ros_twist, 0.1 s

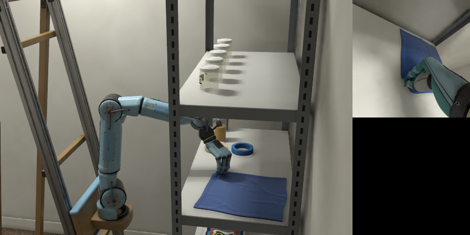R 789 -59 969, 3 -2 -100, 85 -53 4, 1, tips 15 36 125, 21 52 126, 4 51 126, -12 47 122, -28 49 110. Camera 941 -1700 1815, -20 92 -34, 98 20 -2

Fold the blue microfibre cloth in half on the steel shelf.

twist: {linear: {x: 0.066, y: -0.007, z: 0.122}, angular: {x: -0.09, y: -0.16, z: 0.35}}
gripper: {position: 0.000}
thumb: {thumb_x: 0.000, thumb_y: 0.000, thumb_z: 0.000}
index: {index_x: 0.000, index_y: 0.000, index_z: 0.000}
middle: {middle_x: 0.000, middle_y: 0.000, middle_z: 0.000}
ring: {ring_x: 0.000, ring_y: 0.000, ring_z: 0.000}
little: {little_x: 0.000, little_y: 0.000, little_z: 0.000}
